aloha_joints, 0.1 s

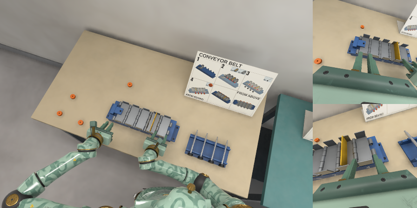R joints 32 -10 -65 94 16 -138 -54, 446 34 75, 74 -32 -60, -39 -92 0, 49. L joints 114 81 -125 132 51 -43 -113, 480 292 177, 72 -26 -64, -34 -94 0, 15. Torso joints 349. Base. Camera 165 56 1219, 38 0 -93, -1 -100 0
[1.998, 1.413, -2.176, 2.304, 0.884, -0.757, -1.968, 0.14, 0.553, -0.181, -1.134, 1.648, 0.279, -2.409, -0.941, 0.44, 0.349, 0.000, 0.000, 0.000]

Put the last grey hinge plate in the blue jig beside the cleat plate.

[1.998, 1.413, -2.176, 2.304, 0.885, -0.757, -1.968, 0.14, 0.553, -0.188, -1.120, 1.661, 0.284, -2.427, -0.954, 0.45, 0.349, 0.000, 0.000, 0.000]
